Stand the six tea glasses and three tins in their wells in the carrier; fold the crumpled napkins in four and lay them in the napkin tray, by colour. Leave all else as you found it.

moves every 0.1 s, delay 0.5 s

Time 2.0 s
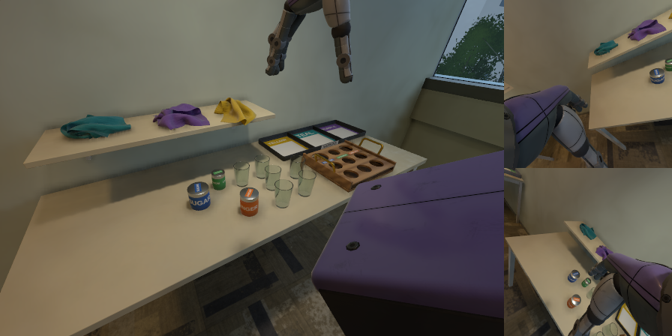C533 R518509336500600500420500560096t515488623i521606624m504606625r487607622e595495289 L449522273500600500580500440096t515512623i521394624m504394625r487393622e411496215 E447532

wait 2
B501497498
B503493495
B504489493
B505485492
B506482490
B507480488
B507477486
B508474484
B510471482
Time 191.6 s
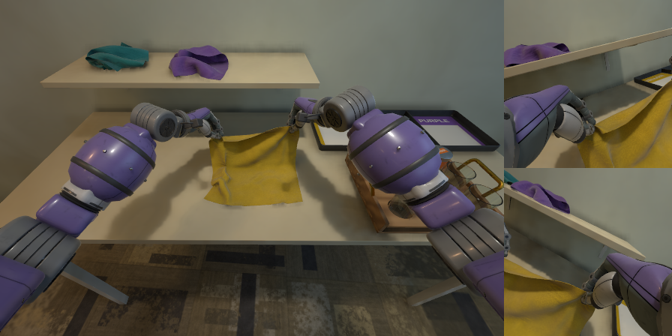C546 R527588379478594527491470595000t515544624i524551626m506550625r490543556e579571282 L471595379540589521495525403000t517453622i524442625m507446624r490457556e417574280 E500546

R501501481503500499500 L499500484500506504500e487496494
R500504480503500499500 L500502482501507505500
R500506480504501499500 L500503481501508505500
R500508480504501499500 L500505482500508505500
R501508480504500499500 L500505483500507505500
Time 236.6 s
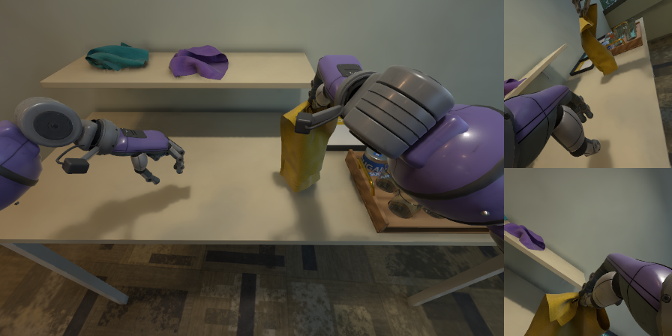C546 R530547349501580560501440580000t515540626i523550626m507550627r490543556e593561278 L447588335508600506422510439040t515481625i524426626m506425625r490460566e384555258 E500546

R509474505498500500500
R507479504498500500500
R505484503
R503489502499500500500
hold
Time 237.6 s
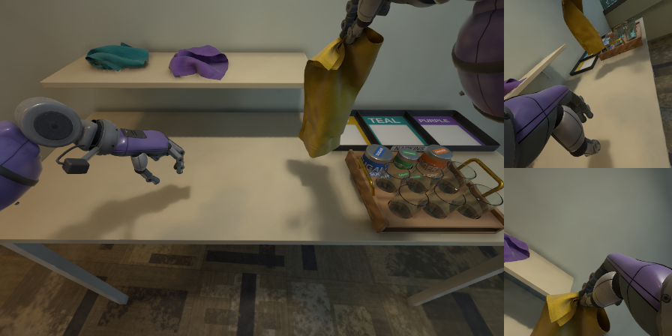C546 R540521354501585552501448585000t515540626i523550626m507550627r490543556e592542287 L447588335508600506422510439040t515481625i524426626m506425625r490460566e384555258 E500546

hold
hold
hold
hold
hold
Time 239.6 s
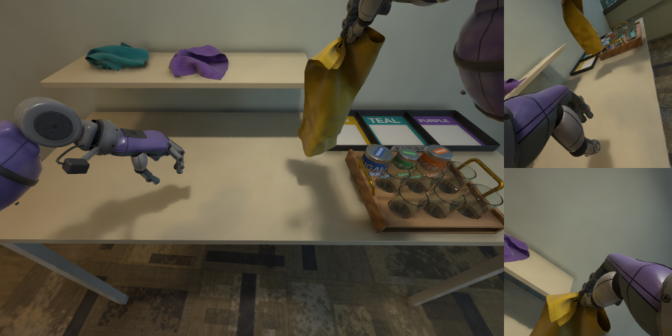C546 R540521354501585552501448585000t515540626i523550626m507550627r490543556e592543286 L447588335508600506422510439040t515481625i524426626m506425625r490460566e384555258 E500546

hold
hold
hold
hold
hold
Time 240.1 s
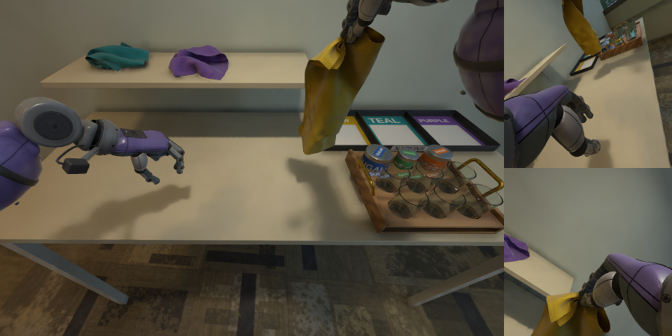C546 R540521354501585552501448585000t515540626i523550626m507550627r490543556e592543286 L447588335508600506422510439040t515481625i524426626m506425625r490460566e384555258 E500546

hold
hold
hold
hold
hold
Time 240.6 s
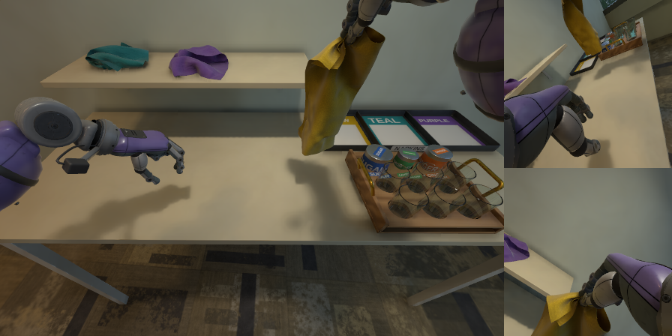C546 R540521354501585552501448585000t515540626i523550626m507550627r490543556e592543286 L447588335508600506422510439040t515481625i524426626m506425625r490460566e384555258 E500546

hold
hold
L500498500
L502491497
L504481494
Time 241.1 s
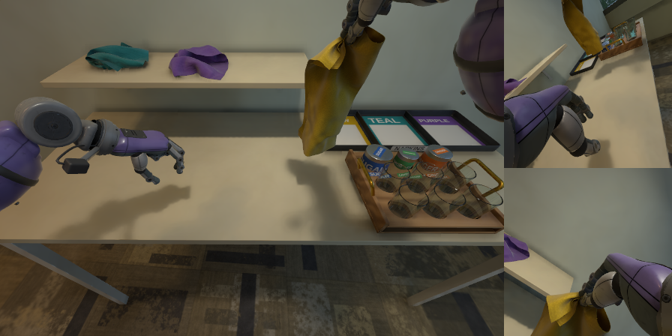C546 R540521354501585552501448585000t515540626i523550626m507550627r490543556e592543286 L447588335508600506422510439040t515481625i524426626m506425625r490460566e384555258 E500546

L506470490
L508463487
L509459486
L510457486e498485506
L510458487e500484509
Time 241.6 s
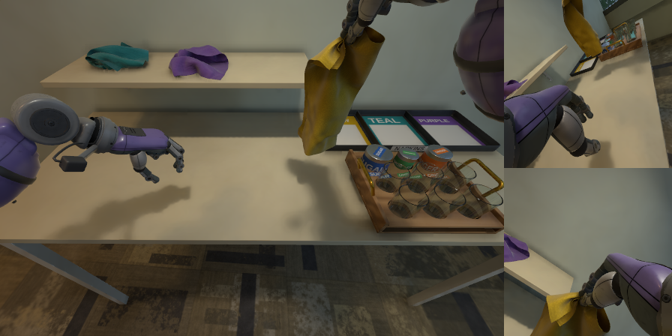C546 R540521354501585552501448585000t515540626i523550626m507550627r490543556e592543286 L448586334508600506422510439040t515481625i524426626m506425625r490460566e384555258 E500546

L509459487
L508464489
L507468490
L506475492
L504482494
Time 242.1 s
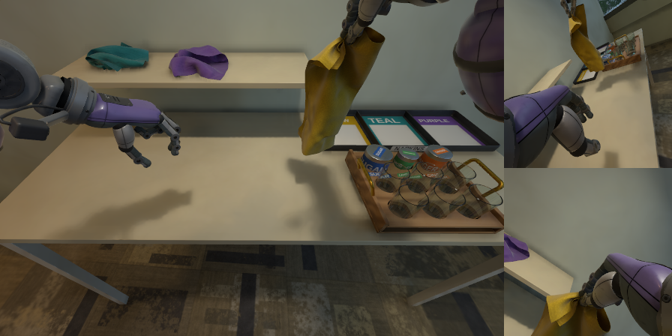C546 R540521354501585552501448585000t515540626i523550626m507550627r490543556e592543286 L452565327507600507422510439040t515481625i524426626m506425625r490460566e382548260 E500546

L502490497
L501497499
hold
hold
B501499500
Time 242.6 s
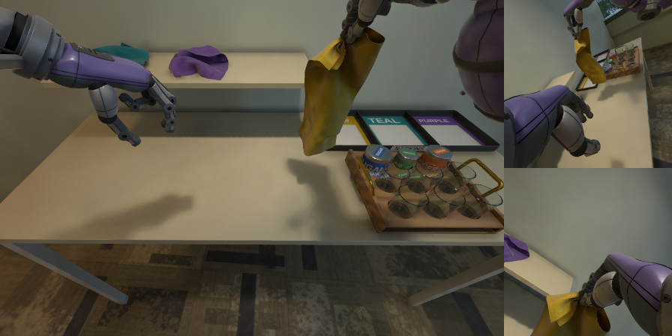C546 R540522354501585552501448585000t515540626i523550626m507550627r490543556e592543286 L456547322507600506422510439040t515481625i524426626m506425625r490460566e384541266 E500546

B506495500
B514490500
B522483500
B529478500
B535473500
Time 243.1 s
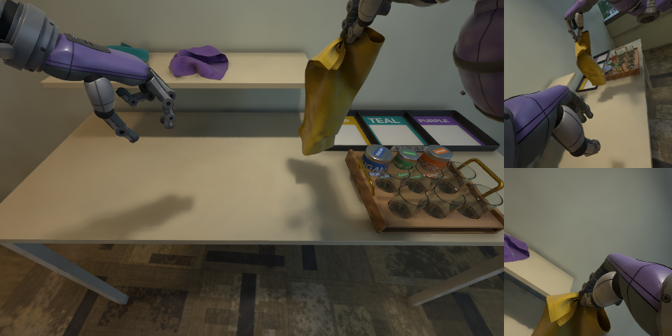C546 R540522354501585552501448585000t515540626i523550626m507550627r490543556e592543286 L456546321508600506422510439040t515481625i524426626m506425625r490460566e384541267 E500546

B540470500
B544466500
B544466500
B545465500
B544466501
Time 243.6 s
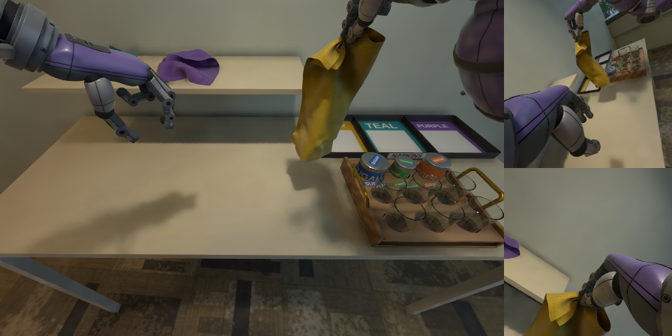C546 R540521354501585552501448585000t515540626i523550626m507550627r490543556e591543285 L456546321508600506422510439040t515481625i524426626m506425625r490460566e383541265 E500546

B541468501
B537472500
B531476500
B525481500
B518487500
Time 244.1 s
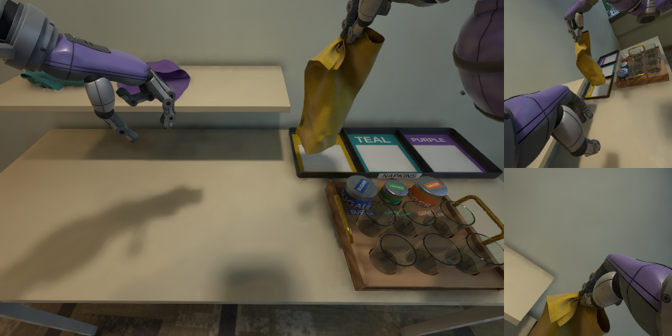C546 R540521354501585552501448585000t515540626i523550626m507550627r490543556e590543284 L456546321508600506422510439040t515481625i524426626m506425625r490460566e383541264 E500546

B509493500
hold
hold
hold
hold
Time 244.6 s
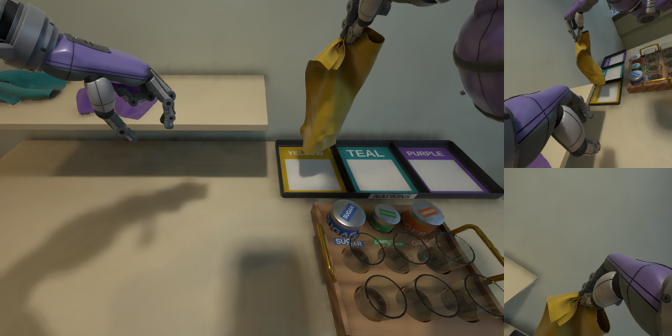C546 R540522354501585552501448585000t515540626i523550626m507550627r490543556e591543285 L456546321507600506422510439040t515481625i524426626m506425625r490460566e383541265 E500546

hold
hold
hold
hold
hold
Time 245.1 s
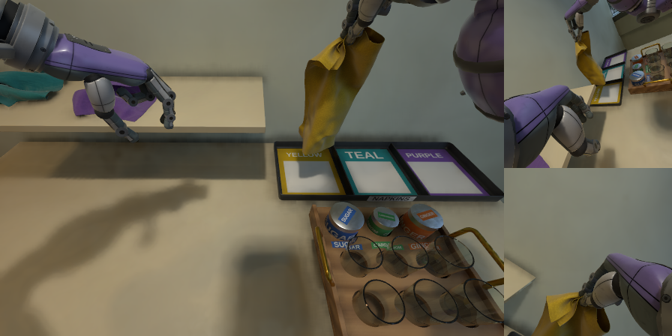C546 R540522354501585552501448585000t515540626i523550626m507550627r490543556e592543286 L456546321508600506422510439040t515481625i524426626m506425625r490460566e384541267 E500546

hold
hold
R501503505500499500500
R502507511500497500500
R503511517500496500500
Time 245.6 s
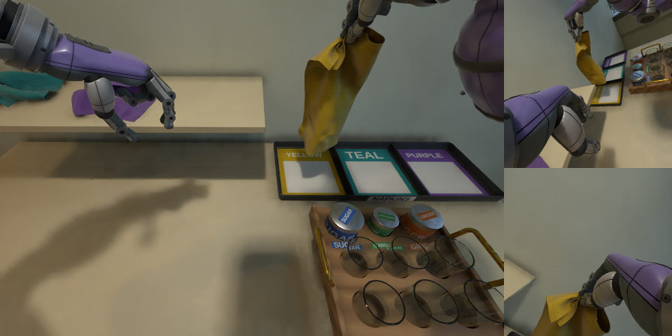C546 R540522354501585552501448585000t515540626i523550626m507550627r490543556e592543286 L456546321508600506422510439040t515481625i524426626m506425625r490460566e384541267 E500546

R504513521500495500500
R505515523500494500500
R505515523501494500500
R505515523501494500500
R505515523500495500500
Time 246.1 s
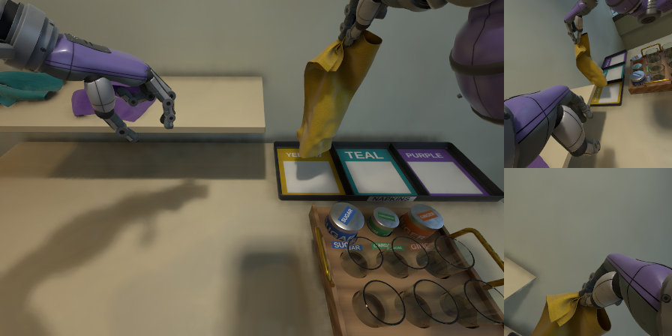C546 R540524358499585552498448585000t515540626i523550626m507550627r490543556e593545286 L456546321508600506422510439040t515481625i524426626m506425625r490460566e384541267 E500546

R505515523500495500500
R505516523500494500500
R504517522501494501500
R503518521501494501500
R502520517500496500500
